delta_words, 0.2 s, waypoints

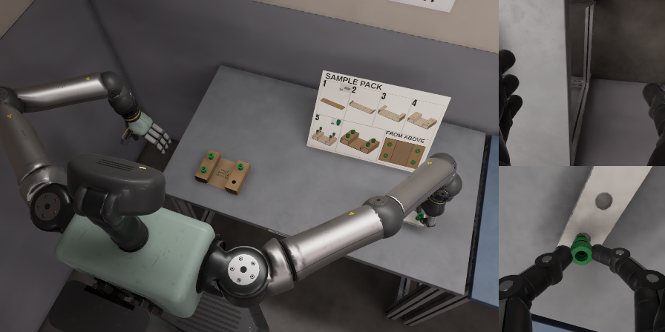R 502 1296 502, 0 100 0, -16 0 99, 14, tips 0 -17 145, 23 90 140, 0 15 146, -23 93 137. L -423 1226 777, 14 99 -6, -90 15 40, 116, tips 0 67 145, 23 -66 147, 0 -66 146, -23 -66 146. Base. Camera 1348, -5 88 48, 100 5 0

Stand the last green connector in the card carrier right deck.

R up 17 close 14t500515494i500498501m500478490r500497502 L open 1t500500501i500499500m500500500r500500500 B500500500
